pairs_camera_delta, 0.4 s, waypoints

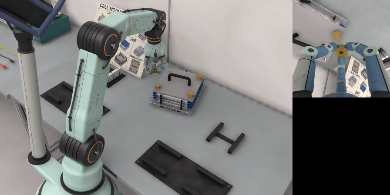R 38 -124 1364, 3 74 67, -89 -28 35, 23, tips 0 -19 146, 16 9 146, -18 11 146. Base. Camera 991, -2 -75 -66

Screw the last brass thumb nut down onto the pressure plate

position x=+37 y=-52 z=+82 rotation rx=+0.0 ry=-33.1 rz=-31.9 grip=-15 thumb thumb_x=+0 thumb_y=+9 thumb_z=-4 index index_x=-12 index_y=-7 index_z=-6 middle middle_x=+13 middle_y=-8 middle_z=-7
